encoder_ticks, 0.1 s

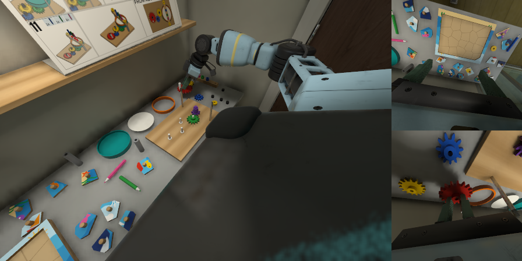R joints 96 73 -68 76 100 -63 -37, 578 -530 832, 39 26 -88, -56 83 0, 20. L joints 117 46 -61 105 94 -115 60, 490 249 1004, 0 0 -100, 0 100 0, 110. Torso joints 350. Base. Head -55 52. Camera 177 -62 1244, 36 -51 -78, -82 -58 0
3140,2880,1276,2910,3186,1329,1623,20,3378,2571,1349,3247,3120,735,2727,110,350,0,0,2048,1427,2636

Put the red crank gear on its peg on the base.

3127,2922,1295,2948,3239,1285,1512,0,3379,2570,1349,3247,3120,735,2727,110,350,0,0,2048,1427,2636
